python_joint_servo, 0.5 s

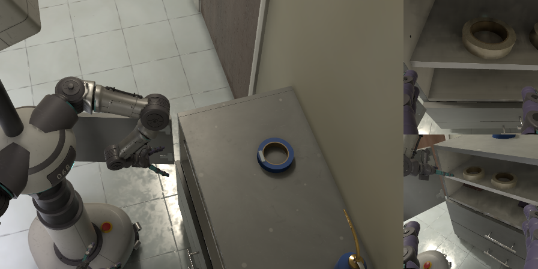R joints 113 54 22 111 38 -39 -61, 304 -119 850, 16 93 -32, 99 -17 2, 83, tips 0 -50 96, 8 49 97, -8 49 97. L joints 81 27 23 125 20 107 85, 255 265 725, 65 57 -50, 66 -75 0, 83, tips 0 50 96, 8 -49 97, -8 -49 97. Torso joints 257. Camera 775 -437 2358, -24 45 -86, 88 48 0
right.servo_j([1.978, 0.943, 0.388, 1.940, 0.671, -0.683, -1.067])
right.gripper.move(0.083)
right.move_thumb(0.000, -0.050, 0.096)
right.move_index(0.008, 0.049, 0.097)
right.move_middle(-0.008, 0.049, 0.097)
left.servo_j([1.407, 0.469, 0.406, 2.185, 0.344, 1.864, 1.477])
left.gripper.move(0.083)
left.move_thumb(0.000, 0.050, 0.096)
left.move_index(0.008, -0.049, 0.097)
left.move_middle(-0.008, -0.049, 0.097)
torso.move(0.257)

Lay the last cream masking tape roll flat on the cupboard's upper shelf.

finish()
